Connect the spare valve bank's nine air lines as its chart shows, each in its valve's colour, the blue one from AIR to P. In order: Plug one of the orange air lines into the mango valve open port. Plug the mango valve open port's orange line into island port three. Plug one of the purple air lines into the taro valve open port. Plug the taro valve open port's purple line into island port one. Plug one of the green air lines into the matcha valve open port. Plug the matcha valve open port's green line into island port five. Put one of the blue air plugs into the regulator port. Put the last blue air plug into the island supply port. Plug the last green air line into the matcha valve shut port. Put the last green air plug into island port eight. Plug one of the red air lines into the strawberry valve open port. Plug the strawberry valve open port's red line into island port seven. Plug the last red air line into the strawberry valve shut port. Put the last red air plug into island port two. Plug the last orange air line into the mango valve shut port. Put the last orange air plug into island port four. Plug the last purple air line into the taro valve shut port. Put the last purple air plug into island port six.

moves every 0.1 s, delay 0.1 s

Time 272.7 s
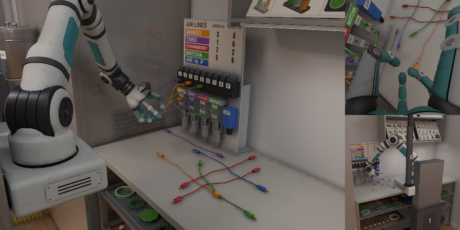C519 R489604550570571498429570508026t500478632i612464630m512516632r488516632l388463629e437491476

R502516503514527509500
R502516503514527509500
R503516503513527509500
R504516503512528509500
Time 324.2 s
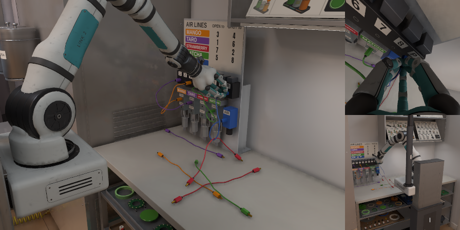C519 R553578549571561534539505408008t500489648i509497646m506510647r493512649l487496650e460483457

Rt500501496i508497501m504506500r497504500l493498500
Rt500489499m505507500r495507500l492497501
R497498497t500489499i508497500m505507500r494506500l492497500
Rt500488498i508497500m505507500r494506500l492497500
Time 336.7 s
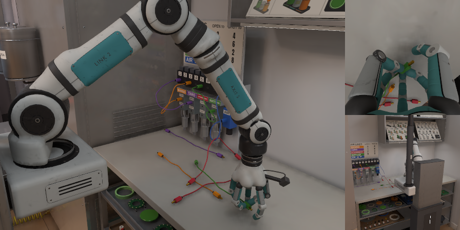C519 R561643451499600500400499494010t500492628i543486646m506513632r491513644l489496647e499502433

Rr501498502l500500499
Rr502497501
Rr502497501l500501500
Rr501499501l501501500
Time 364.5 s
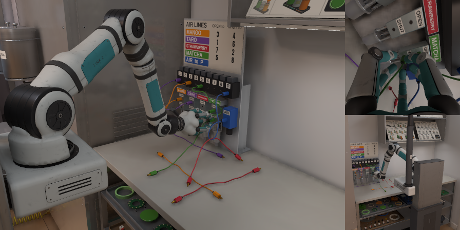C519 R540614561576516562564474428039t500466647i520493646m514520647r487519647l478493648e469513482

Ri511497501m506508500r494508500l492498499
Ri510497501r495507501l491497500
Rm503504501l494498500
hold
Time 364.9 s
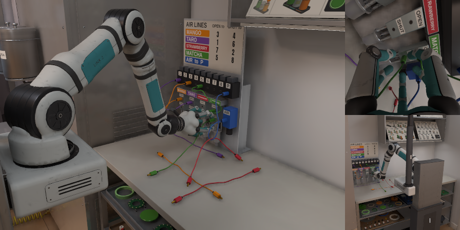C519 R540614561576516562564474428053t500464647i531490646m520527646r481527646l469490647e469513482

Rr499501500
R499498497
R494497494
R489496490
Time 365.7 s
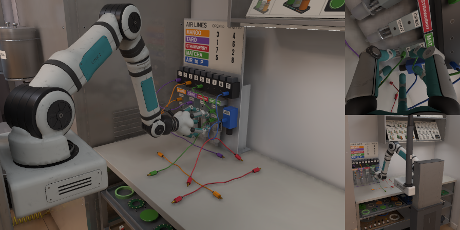C519 R532613555576516563564474428057t500463647i535489646m521529646r479529647l465489647e466508481

R470499477
R470499477
R471498478
R472499478
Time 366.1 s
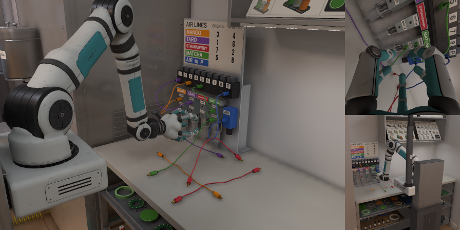C519 R521612547576516563565474428057t500463647i535489646m521529647r479529647l465489647e462505481

R475499481
R481499485
R490500491
R497499496
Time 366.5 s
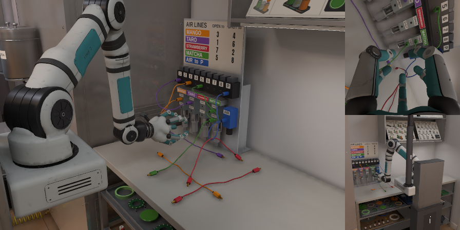C519 R511613540576516563564474428057t500463647i535489646m521529647r479529647l465489647e456503481

R500499499
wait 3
R499499499
R499500499
hold
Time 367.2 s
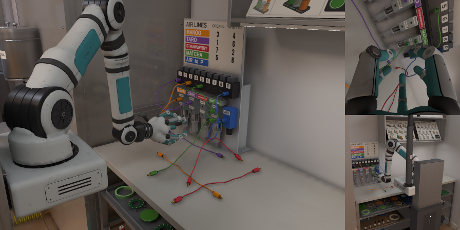C519 R511613540576516562564474428057t500463647i535489646m521529647r479529647l465489647e456503481

hold
hold
R496498495501504504500t500496496i564479493m503503496r497503496l436479493
R492496492502510508500t500500492i578475483m500500492r500500492l422474482
R488494489505516512500t500504489i564479479m498497489r502497489l436479478
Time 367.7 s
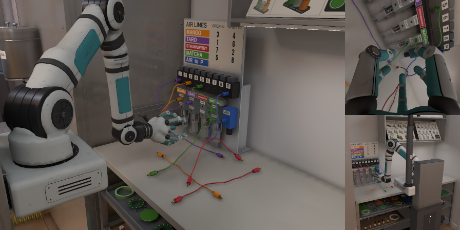C519 R510613539577518561563476426058t500463646i549484650m522530646r478530646l451484651e455502481

R486493486508520516500t500508490m496494490r504494490
R485493485510522517500t500509494m495493494r505493494
R485493486511523518500t500507497m494492497r506492497
R486494487513523518500m496495499r504495499
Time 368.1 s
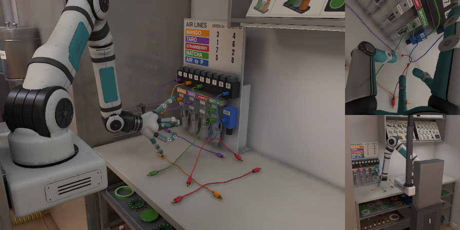C519 R505611533586530541544496410045t500470633i612463630m518524633r482524634l388463630e444495478

R487494487514523517500t500503500m497496500r503496500
R489494488514523517500t500503500r502498500
R489494488514523517500t500504500
R490494488515523516500t500500498m498497498r502497498l501500501
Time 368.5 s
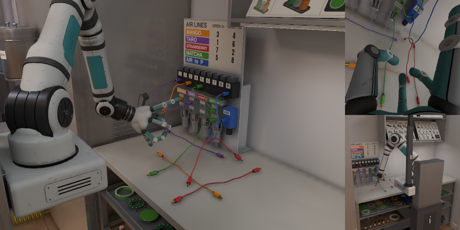C519 R499609527586547519508523403032t500475633i613463629m514519633r486519633l387463629e439488472

R490495489515523516500t500502500m499499500r500499500l500500499
R491496489515523516500l500501500
R492496489515523515500l499500499
R493497490514524514500r500501500
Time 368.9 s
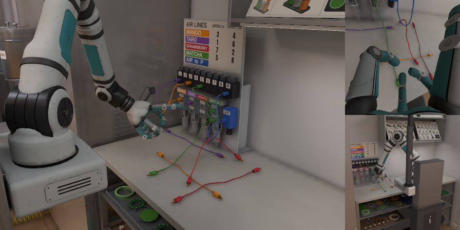C519 R494608523576565503468542415028t500478632i613463629m513517633r487517632l388464630e438482465

R493498491514524514500
R493500491514524514500
R494501490514524514500
R495503491514524514500
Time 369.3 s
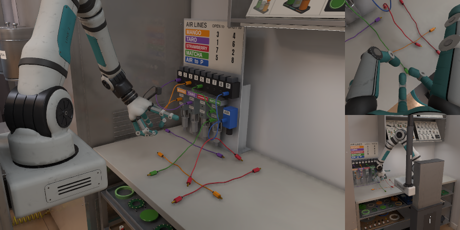C519 R491608519560580495432547443028t500478633i613463629m513517633r487518633l387463629e440479459

R495504491513525513500
R496506492512526513500
R496508493512526512500
R497511494511527512500
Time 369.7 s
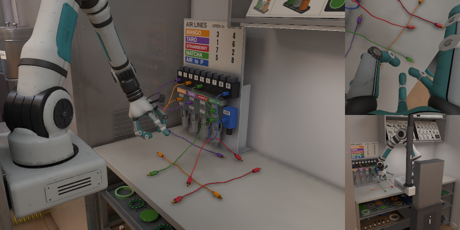C519 R488611515540591493409538483028t500478633i613463629m513517633r487518633l387463629e443477455

R498514494510527512500
R500517495509528511500
R501520496508528510500
R501522497507528510500
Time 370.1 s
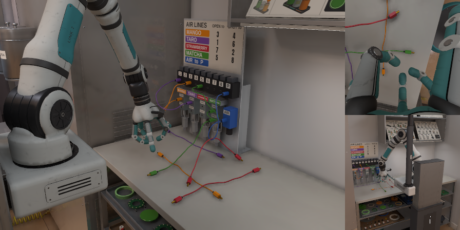C519 R487617513521598495406521528028t500478633i613463629m513517633r487518633l387463629e448479456

R501523496505528510500
R501521497504526508500
R501518498504523506500
R501514498503518505500
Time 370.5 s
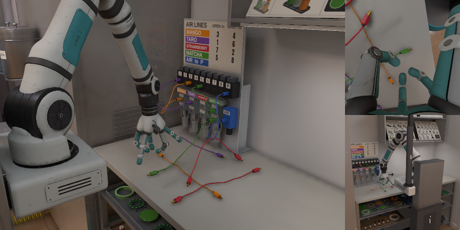C519 R487628513505600497425506565028t500478633i613463629m513517633r487518633l387463629e455483460

R501510497502513503500
R500505498501507502500
hold
hold
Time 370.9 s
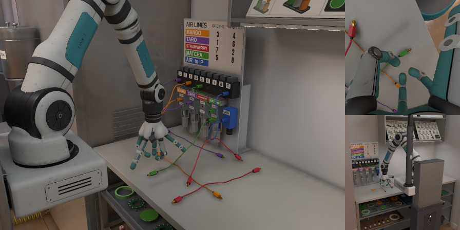C519 R487633513500600500440500580028t500478633i613463629m513517633r487518633l387463629e458486462

R500514498500500499500
R500529498500501499500
R499535499500502500500
R499532499
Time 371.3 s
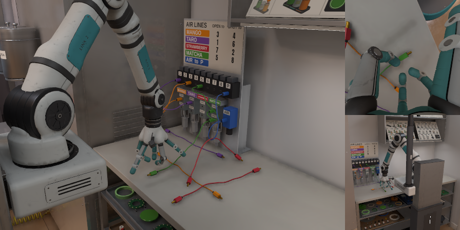C519 R487639512500600500440500580028t500478633i613463629m513517633r487518633l387463629e460490466

R499523498
R500512498
hold
R500500499
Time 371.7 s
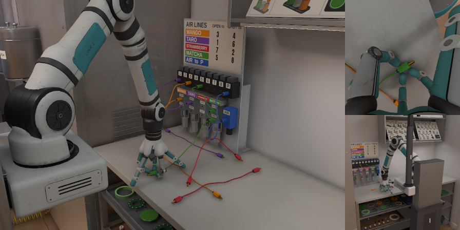C519 R487650512500600500441500581028t500478633i613463629m513517633r487518633l387463629e464497472

hold
hold
Rt500502500m499498500r501499500
Rt500505500m497496500r503496500
Rm497496500
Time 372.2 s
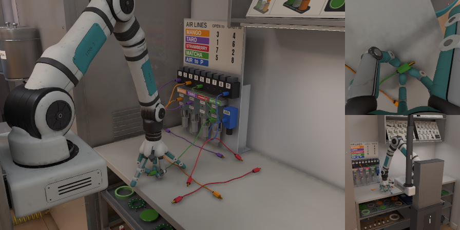C519 R487650513500600500441500581026t500480633i613463629m512517633r488517633l387463629e464497472

Rt500505500m497496500r503496500
Rt500505500m497496500r503496500
Rt500502500m497495500r503496500
Rt500503497m498496497r502497497l501500501
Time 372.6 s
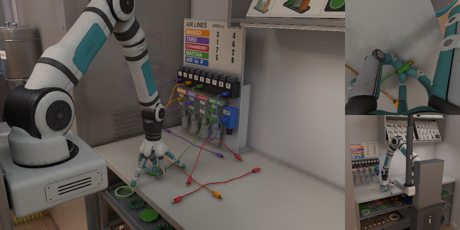C519 R487650513500600500441500581016t500485633i613463629m509513634r491513633l387463629e464497472

Rt500511490i497501503m493491490r506491491l505501505
Rt500518484i494502505m490486485r509487486l506502505
Rt500518485i494502505m491486486r508487488l506502505
Rt500518485i494502505m491485486r509486487l506502505
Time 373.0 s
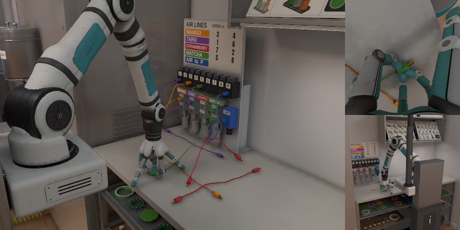C519 R487650513500600500441500581011t500487631i608465633m506512631r493512631l391465633e464497472

R499495499i494502505r509485487l506502505
R500492499500501500500i494502505l506502505
R506489504500506500500i494502504m491484485l506502505
R512487509500511500500r509484486l506502504
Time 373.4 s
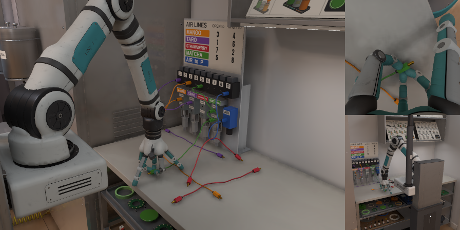C519 R487648513500600500443500582011t500487631i602467638m506512632r494512632l397466638e463495471

R515487511500513500500
R514488510500513500500i496502502l502501501
R508492506500508500500i495502503l503501502
Ri494502503l504501502
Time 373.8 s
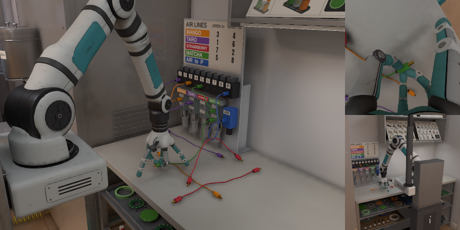C519 R493643518500600500459500591011t500487631i597469641m506512632r494512632l402468641e464495470

R500499499
R500499499501500500500i496501502
Ri497501502l503501501
hold
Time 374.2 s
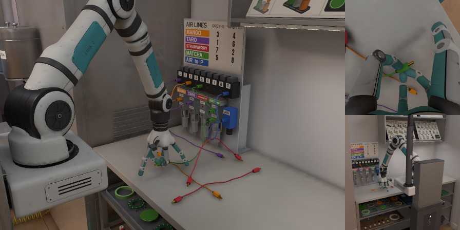C519 R493643518500600500460500591011t500487631i591470644m506512632r494512632l406469643e464495470

Ri494502502l506502503
Ri494502502l508503503
Ri481506506l519506507
Ri481506506l519506506
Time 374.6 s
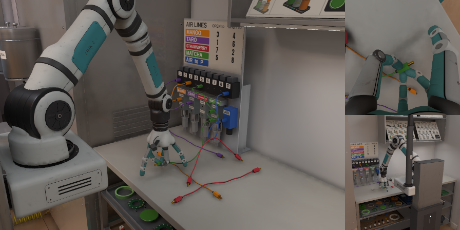C519 R493643518500600500460500591011t500487631i584473647m506512632r494512632l414472646e464495470

Ri481506505l519506505
Ri487504502l519507503
Ri491503500l519507502
Ri494502499l519506501
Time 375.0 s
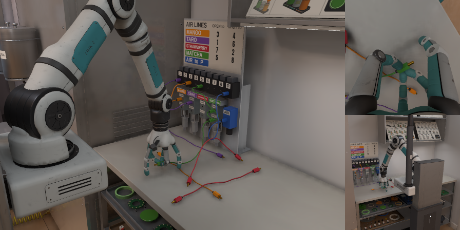C519 R493643518500600500460500591011t500488631i563480653m506512632r494512632l439480653e464495470

Ri494502499m491483484r509484485l519506499
Rt500514488i494502499r509483484l519506498
hold
hold
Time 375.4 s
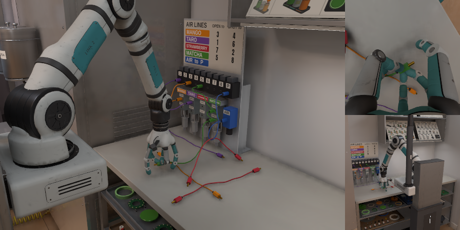C519 R493643518500600500460500591009t500491628i555482651m506513633r494513633l462488652e464495470

Ri494502498r495506499l515505495
Rl512504499
Ri494502498r488511508l510503499
Ri494502498r492508507l510503499
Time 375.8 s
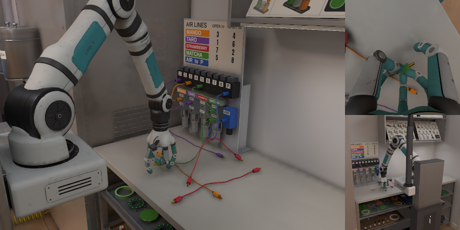C519 R493643518500600500460500591012t500493628i549484650m505514633r490517632l475492650e464495470

Rt500511490i495502497r497503505l512504497
Ri496501498r500501503l510503497
hold
hold
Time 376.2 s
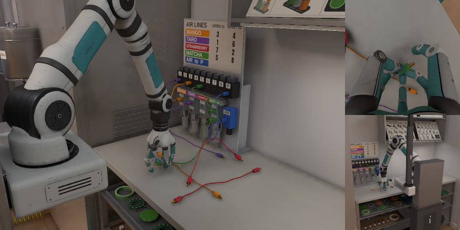C519 R493643518500600500460500591018t500493628i543486647m505514633r484524641l486495648e464495470

Rr501499500
Rl505502498
Rl507502497
Rl509503496
Rr504493501
Rl509503495
Rr504493501l510503494
Rr505493500l511503493
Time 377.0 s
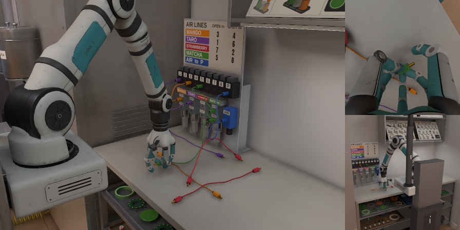C519 R493643518500600500460500591014t500493628i543486647m505514633r487518642l488496647e464495470

Rr505493500
Rr505493500l511503493
hold
hold
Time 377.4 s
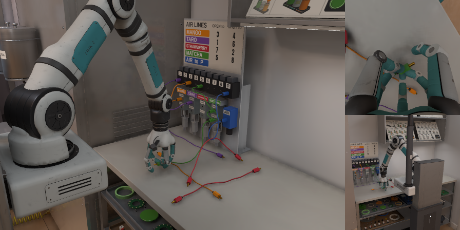C519 R493643518500600500460500591010t500493628i543486647m505514633r491513644l488496647e464495470

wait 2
Rt500495503m505506499r498501503l501500500
Rt500483514m511509507r499499503
Rt500480514m515509508l502501499
Rt500484512m512508507r500499500
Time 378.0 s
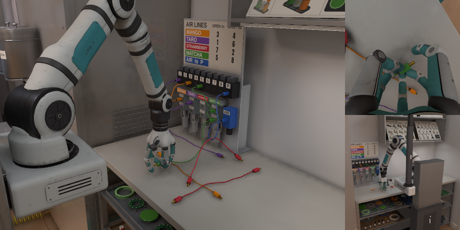C519 R493643518500600500460500591017t500488633i543486647m509518634r490513647l488496647e464495470

Rt500498503m503504504r500500499
Rt500506499m497501502l499500500
Rt500508496m496499500
Rm497498499
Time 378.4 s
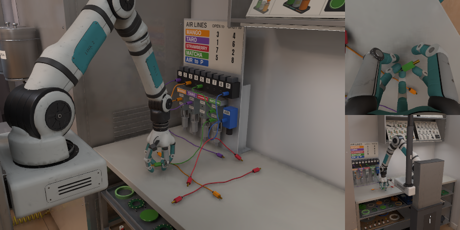C519 R493643518500600500460500591031t500477643i543486647m518525642r490512647l489497646e464495470

hold
Rt500501500
hold
hold
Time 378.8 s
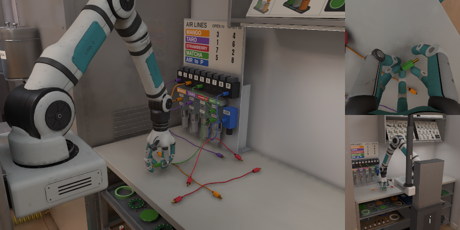C519 R493643518500600500460500591026t500482640i543486647m515524641r490513647l488496646e464495470

hold
Rt500492506m496492501
hold
Rt500494505m498494502
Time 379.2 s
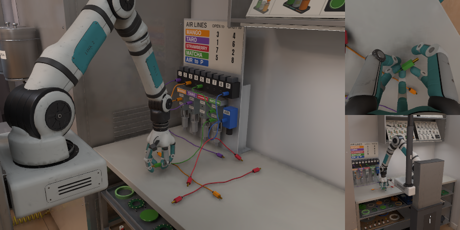C519 R493643518500600500460500591026t500480642i543486647m515522642r490513647l488496646e464495470

Rm501500503
Rm502503504
hold
hold
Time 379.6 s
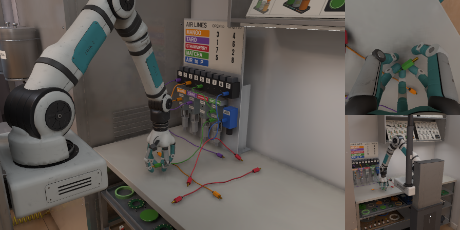C519 R493643518500600500460500591028t500474647i543486647m514519646r490513647l488496646e464495470

hold
hold
R500499499497500503500
R500499499495500506500
R501498500492500509500
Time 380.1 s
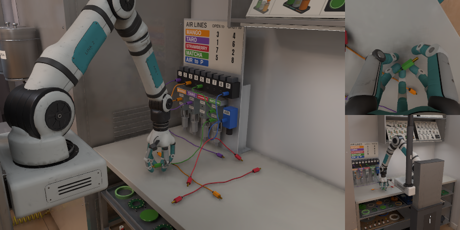C519 R493643518498600498460501591029t500474647i543486647m515520647r490513647l488496646e465495470

R501497500490500512500
R501498500489500513500
R501498499488500513500
R501498499488500513500
